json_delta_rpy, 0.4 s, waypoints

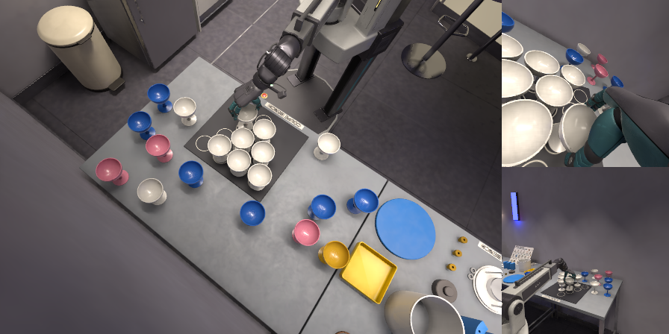R 643 273 132, 1 1 -100, 99 -14 0, 81, tips 15 -3 122, 24 93 122, 6 93 123, -8 29 64, -16 31 57. Base. Camera 940 718 981, -22 -27 -94, -85 52 5

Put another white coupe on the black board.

{"arm": {"position": {"x": -0.2, "y": -1.2, "z": -25.9}, "rotation": {"roll": -2.3, "pitch": 1.0, "yaw": 0.0}, "grip": 0.71, "thumb": {"thumb_x": 1.0, "thumb_y": 6.0, "thumb_z": 0.0}, "index": {"index_x": 0.0, "index_y": -5.0, "index_z": 1.0}, "middle": {"middle_x": 0.0, "middle_y": -1.0, "middle_z": 0.0}, "ring": {"ring_x": -0.5, "ring_y": -0.5, "ring_z": -1.3}, "little": {"little_x": 0.0, "little_y": 0.3, "little_z": 1.4}}}
